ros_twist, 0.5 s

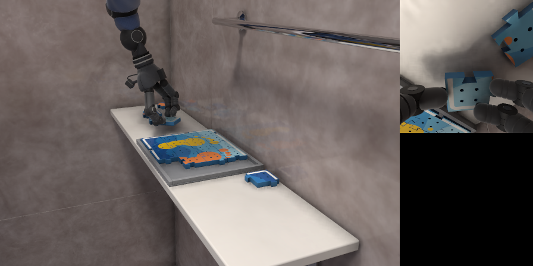R 750 52 40, 32 -17 -93, 67 73 10, 38, tips 0 -33 159, 15 36 162, -15 19 158. Base. Camera 393 -1073 403, 36 87 -33, 92 -38 0

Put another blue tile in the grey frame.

twist: {linear: {x: 0.032, y: -0.143, z: 0.024}, angular: {x: 0.01, y: 0.00, z: 0.29}}
gripper: {position: 0.023}
thumb: {thumb_x: 0.000, thumb_y: 0.000, thumb_z: 0.000}
index: {index_x: 0.000, index_y: 0.000, index_z: 0.000}
middle: {middle_x: 0.000, middle_y: 0.000, middle_z: 0.000}
cmd_vel: {linear: {x: 0.000, y: 0.000}, angular: {z: 0.000}}
